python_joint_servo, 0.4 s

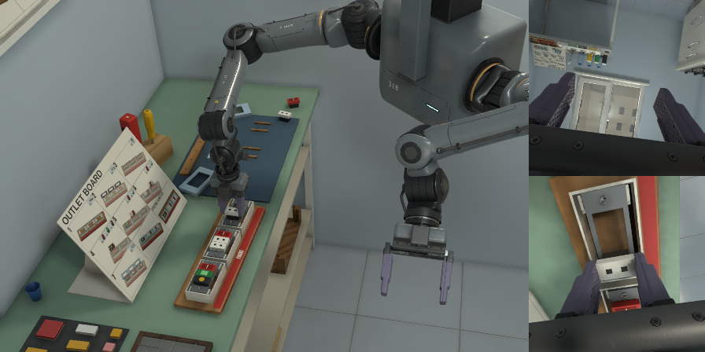R joints 71 53 -95 95 -70 -13 92, 454 -320 82, 0 0 -100, -62 78 0, 42. L joints 143 47 -147 129 -81 -39 -156, 511 431 420, 66 56 -50, -64 77 0, 94. Torso joints 603. Base. Camera 1185 1031 1403, -42 -66 -62, -82 57 -7
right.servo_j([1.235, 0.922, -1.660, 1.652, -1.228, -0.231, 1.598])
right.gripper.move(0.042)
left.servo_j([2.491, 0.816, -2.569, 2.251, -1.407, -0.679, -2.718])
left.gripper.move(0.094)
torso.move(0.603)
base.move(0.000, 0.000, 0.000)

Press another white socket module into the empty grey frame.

right.servo_j([1.214, 0.912, -1.665, 1.630, -1.203, -0.240, 1.584])
right.gripper.move(0.032)
left.servo_j([2.492, 0.817, -2.569, 2.251, -1.406, -0.680, -2.719])
